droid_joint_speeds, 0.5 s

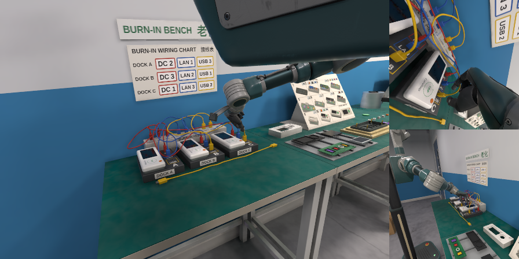R joints 10 70 -43 118 5 -88 67, 403 -421 105, -15 -52 -84, 90 -41 10, 10, tips 16 29 124, 15 64 125, 7 43 74, -10 40 65, -21 39 60. Torso joints 775. Base. Camera -6 211 345, 70 -64 -31, -69 -72 -7

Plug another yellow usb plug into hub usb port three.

[0.17, 0.42, 0.22, -0.09, 1.35, 0.51, -1.02, 0.88, -0.001, -0.003, 0.000, 0.000, 0.004, 0.001, 0.000, 0.000, 0.000, 0.000, 0.000, 0.000, 0.000, 0.000, 0.000, 0.000, 0.000, 0.000, 0.000]
